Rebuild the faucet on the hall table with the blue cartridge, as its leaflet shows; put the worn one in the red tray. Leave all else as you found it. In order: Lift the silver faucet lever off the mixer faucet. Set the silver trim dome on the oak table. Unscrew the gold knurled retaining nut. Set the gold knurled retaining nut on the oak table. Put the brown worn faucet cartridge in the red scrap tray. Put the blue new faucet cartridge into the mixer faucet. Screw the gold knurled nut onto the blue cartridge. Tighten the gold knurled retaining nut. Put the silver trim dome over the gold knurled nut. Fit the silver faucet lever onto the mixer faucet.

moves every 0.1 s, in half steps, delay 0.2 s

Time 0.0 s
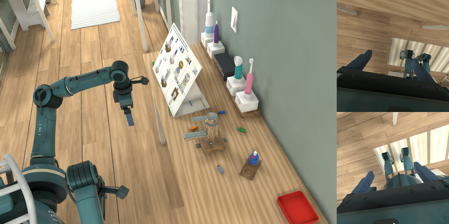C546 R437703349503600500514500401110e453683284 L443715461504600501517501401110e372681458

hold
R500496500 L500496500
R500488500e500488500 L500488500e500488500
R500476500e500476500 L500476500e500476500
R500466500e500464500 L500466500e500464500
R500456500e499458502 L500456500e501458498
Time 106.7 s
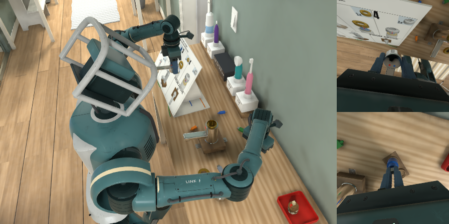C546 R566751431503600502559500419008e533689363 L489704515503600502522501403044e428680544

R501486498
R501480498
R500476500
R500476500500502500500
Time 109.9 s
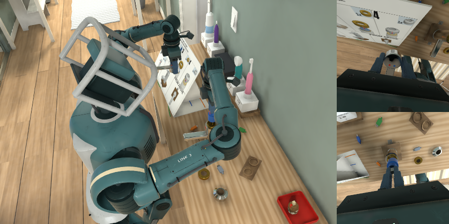C546 R526713459503600500521500402008e527668384 L489704515503600502522501403044e428680544

R500504500
hold
hold
R500502500
R500506500
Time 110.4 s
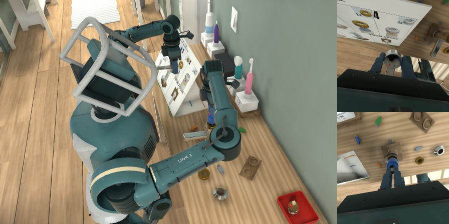C546 R526715460503600501520500402008e527669384 L489704515503600502522501403044e428680544

R500506500
R500506500
R499506502
hold
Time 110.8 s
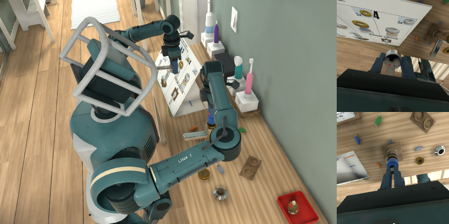C546 R526716460503600501520500402008e527670384 L489704515503600502522501403044e428680544

R500502500
hold
hold
hold
R500500500
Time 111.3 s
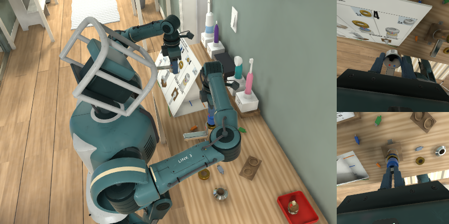C546 R526717460503600501520500402008e527670384 L489704515503600502522501403044e428680544

R500502500
R500504500
R500504500
R500504500
R500504500
R500504500
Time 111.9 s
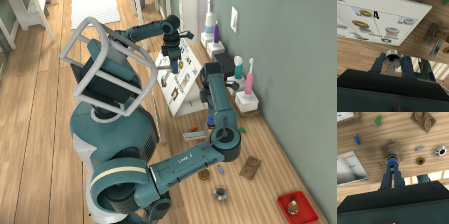C546 R526718460503600501520500402008e527671384 L489704515503600502522501403044e428680544

R500504500
R500506500
R500506500
R500506500
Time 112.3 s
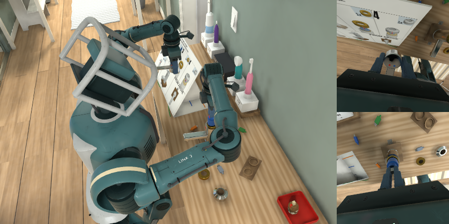C546 R526719460503600501520500402008e527671384 L489704515503600502522501403044e428680544

R500508500
R500510500
R500510500
R500508500
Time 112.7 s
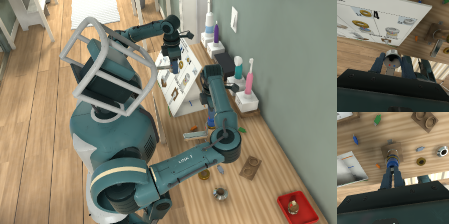C546 R526721460503600501520500402008e527672384 L489704515503600502522501403044e428680544

R500508500
R500508500
R500510500
R500510500
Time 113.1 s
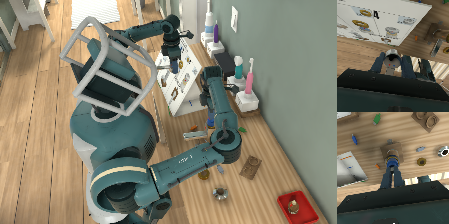C546 R526723460503600501520500402008e527673384 L489704515503600502522501403044e428680544

R500510500
R500508500
R500506500
R500506500
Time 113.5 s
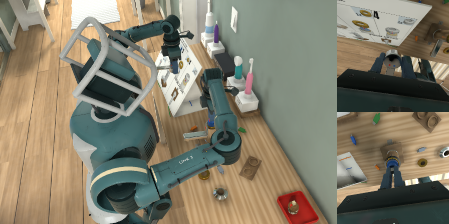C546 R526725460503600501520500402008e527674384 L489704515503600502522501403044e428680544

R500506500
R500504500
R500504500
R500504500
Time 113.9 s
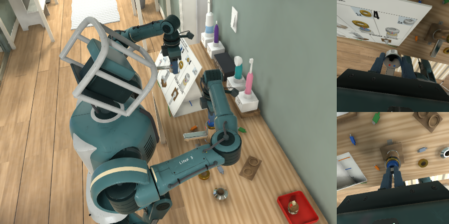C546 R526726460503600501520500402008e527675384 L489704515503600502522501403044e428680544

R500504500
R500504500
hold
R500504500
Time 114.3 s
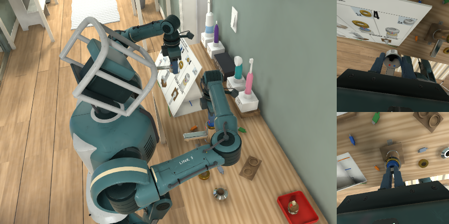C546 R526727460503600501520500402008e527675384 L489704515503600502522501403044e428680544

hold
R500506500
R500508500
R500500500
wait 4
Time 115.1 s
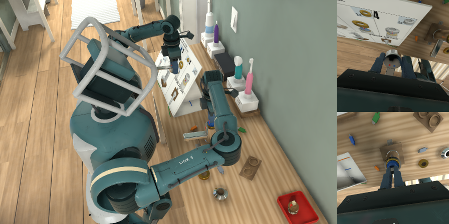C546 R526727460503600501520500402008e527675384 L489704515503600502522501403044e428680544

hold
R500500500500500500518
hold
hold
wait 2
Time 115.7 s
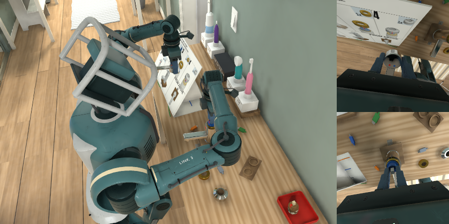C546 R526727460503600501520500402022e527675384 L489704515503600502522501403044e428680544

hold
R500500500500500500504
R500496500
R500490500
R500482500
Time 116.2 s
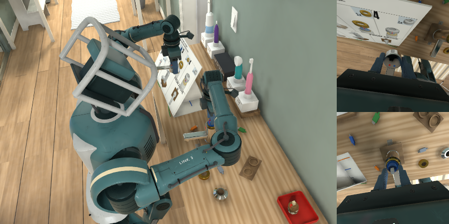C546 R526727460503600501520500402030e527675384 L489704515503600502522501403044e428680544

R500476500
R500468500
R499464502
R500474500
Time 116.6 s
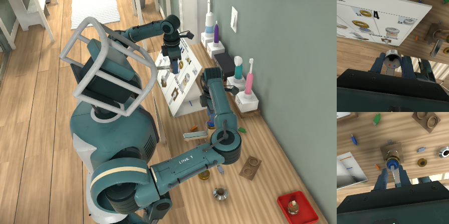C546 R526723460503600501520500402030e527674384 L489704515503600502522501403044e428680544

R500490500
hold
hold
R498500490500498500534
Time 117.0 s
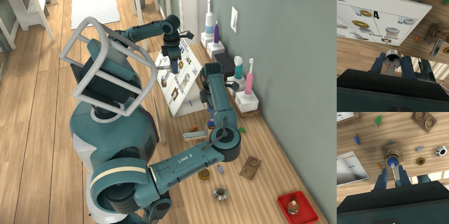C546 R526718460503600501520500402030e527671384 L489704515503600502522501403044e428680544

R496498480500494500500
R495496469500488500500
R492496461500484500500
R491498449500482500500
R489502442500478500500
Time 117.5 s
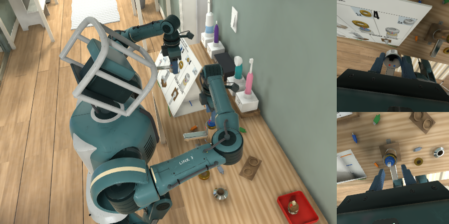C546 R525718457503600501523500403046e528671381 L489704515503600502522501403044e428680544

R487512439500476500500
R486522440499476502500
R485530447497476501500
R483536450498476499500
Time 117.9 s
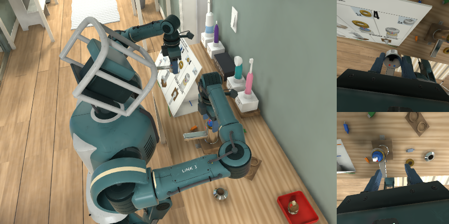C546 R523719445504600502539500408064e532672369 L489704515503600502522501403044e428680544

R483540452500476500500
R483540450499478502500
R483540450500478500500
R484542453500476500500
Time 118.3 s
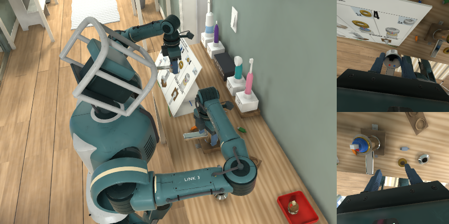C546 R519726434503600502555500416064e533676359 L489704515503600502522501403044e428680544

R486546458498476499500
R489552466497478501500
R492556474499476502500
R495560482500476500500
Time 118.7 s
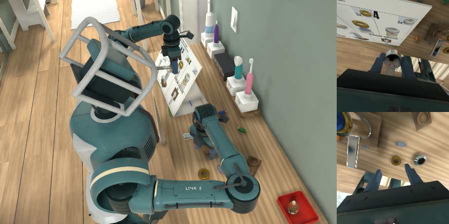C546 R516735424503600503569500427064e534681350 L489704515503600502522501403044e428680544

R496562489500478500500
R497564496500478500500
R501554498500480500500
R500544500500482500500
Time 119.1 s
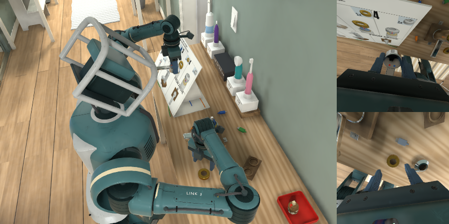C546 R514748420502600503580500440064e533688346 L489704515503600502522501403044e428680544

R500534500501488498500
R498526499500492500500
R500512500500496500500
hold
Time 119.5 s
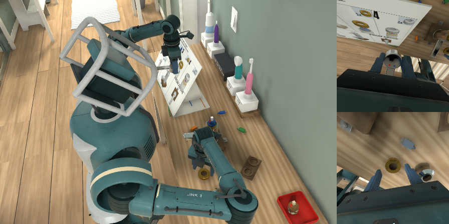C546 R514758419502600503587500451064e532693346 L489704515503600502522501403044e428680544

hold
R500504500500500500496
R500510500
R500518500
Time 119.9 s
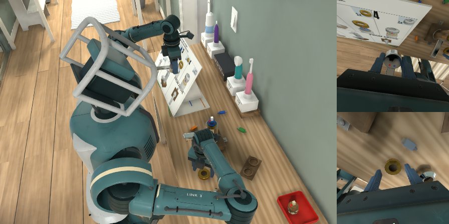C546 R514760419502600503588500453063e532693347 L489704515503600502522501403044e428680544

R500522500
R500520500
R500512500
R500506500
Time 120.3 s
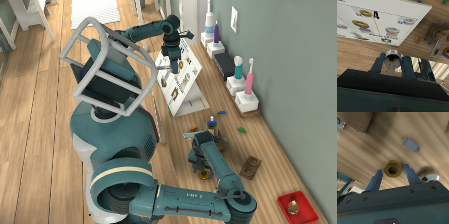C546 R514763419502600503588500453060e532695347 L489704515503600502522501403044e428680544

hold
hold
R500500500500500500460
R500500500500500500460
R500500500500500500460
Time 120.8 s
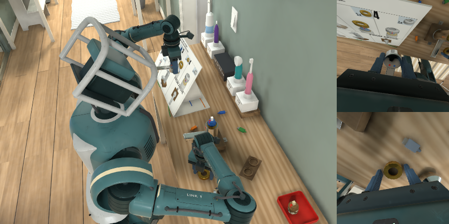C546 R514765419502600503588500453060e532696347 L489704515503600502522501403044e428680544

R500500500500500500460
R500500500500500500490
R500500500500500500490
R500500500500500500490
